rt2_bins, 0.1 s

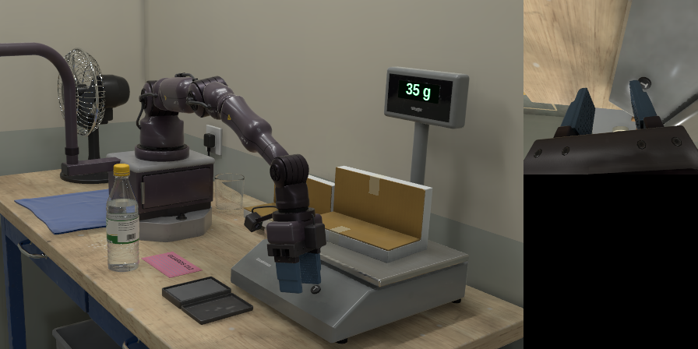R 619 -72 93, 20 1 -98, -32 95 -5, 48. Camera 1409 -736 521, -78 57 -24, 59 81 3

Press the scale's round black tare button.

0 128 130 124 128 128 128 124
